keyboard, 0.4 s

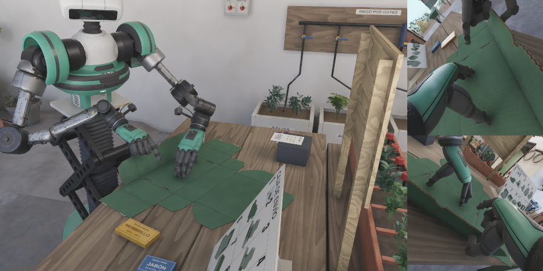R -200 566 1075, 24 96 -16, 80 -29 -53, 43, tips 16 17 106, 18 108 123, 6 44 74, -10 41 66, -21 39 59. L -61 610 1100, 0 100 -2, 49 2 87, 96, tips 15 13 123, 21 -106 124, 4 -107 125, -13 -107 122, -28 -104 102. Base. Camera 1406, 0 41 91, 100 0 0

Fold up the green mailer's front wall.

R> d13 r5 s11 L> x1 thumb 0 -1 0
